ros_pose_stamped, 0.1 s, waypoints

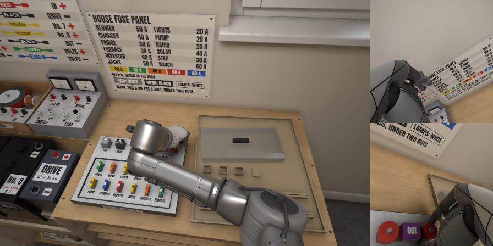R 694 -122 55, 0 1 -100, 79 -62 -1, 15, tips 15 29 134, 17 74 136, 7 47 72, -11 45 63. L 689 70 619, 0 0 -100, -100 0 0, 104, tips 9 10 133, 25 -112 135, 7 -113 135, -11 -113 131. Base. Camera 257 -187 711, 65 4 -76, 2 -100 -3
right_pose: {position: {x: 0.6938, y: -0.1219, z: 0.0549}, orientation: {x: -0.899, y: -0.438, z: -0.003, w: 0.005}}
right_gripper: {position: 0.0153}
right_thumb: {thumb_x: 0.0150, thumb_y: 0.0288, thumb_z: 0.1336}
right_index: {index_x: 0.0174, index_y: 0.0736, index_z: 0.1358}
right_middle: {middle_x: 0.0074, middle_y: 0.0470, middle_z: 0.0724}
right_ring: {ring_x: -0.0110, ring_y: 0.0445, ring_z: 0.0634}
left_pose: {position: {x: 0.6885, y: 0.0704, z: 0.6188}, orientation: {x: 0.707, y: -0.707, z: -0.001, w: 0.000}}
left_gripper: {position: 0.1037}
left_thumb: {thumb_x: 0.0088, thumb_y: 0.0099, thumb_z: 0.1331}
left_index: {index_x: 0.0249, index_y: -0.1125, index_z: 0.1348}
left_middle: {middle_x: 0.0065, middle_y: -0.1126, middle_z: 0.1353}
left_ring: {ring_x: -0.0113, ring_y: -0.1132, ring_z: 0.1313}
base: {forward: 0.0000, left: 0.0000, turn_left: 0.000}

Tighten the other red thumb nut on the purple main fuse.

right_pose: {position: {x: 0.6935, y: -0.1228, z: 0.0555}, orientation: {x: -0.898, y: -0.440, z: -0.002, w: 0.005}}
right_gripper: {position: 0.0156}
right_thumb: {thumb_x: 0.0144, thumb_y: 0.0283, thumb_z: 0.1336}
right_index: {index_x: 0.0173, index_y: 0.0737, index_z: 0.1358}
right_middle: {middle_x: 0.0074, middle_y: 0.0470, middle_z: 0.0725}
right_ring: {ring_x: -0.0110, ring_y: 0.0444, ring_z: 0.0628}
left_pose: {position: {x: 0.6880, y: 0.0700, z: 0.6191}, orientation: {x: 0.707, y: -0.707, z: -0.001, w: 0.000}}
base: {forward: 0.0004, left: 0.0006, turn_left: 0.000}
